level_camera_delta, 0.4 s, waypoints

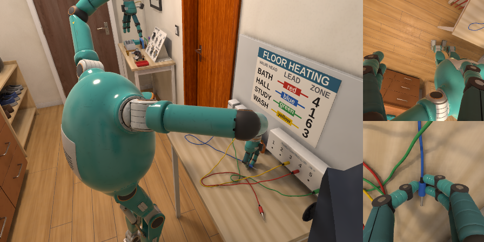R 296 764 784, 0 100 0, 70 0 72, 7, tips 0 -16 145, 12 7 146, -12 9 147. L -262 268 1262, 0 100 0, 63 0 -77, 126, tips 0 75 145, 12 -74 147, -12 -74 147. Base. Camera 786, -1 55 83, 100 3 0

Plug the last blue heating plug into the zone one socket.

R499491499500500500493t500516493i500489495m500488495 L499500500 B500500500
